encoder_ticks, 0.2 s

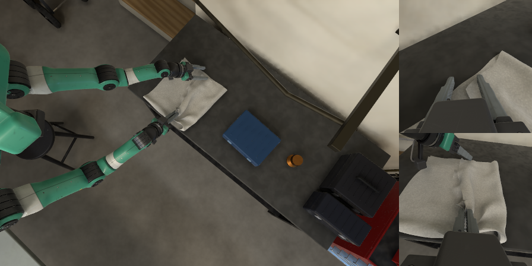R joints -32 30 67 18 -48 -23, 481 164 43, 52 59 -62, 75 -66 0, 3. L joints 17 47 30 12 -25 -15, 636 371 29, 78 15 -60, 18 -98 -1, 46. Torso joints 293. Base. Camera 587 -144 1139, 0 19 -98, 100 -6 -1
1687,2391,2806,2255,1504,1784,3,2241,2583,2388,2186,1765,1874,46,293,0,0,2048

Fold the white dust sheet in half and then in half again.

1687,2390,2807,2254,1504,1785,0,2248,2538,2530,2164,1669,1898,49,293,0,0,2048
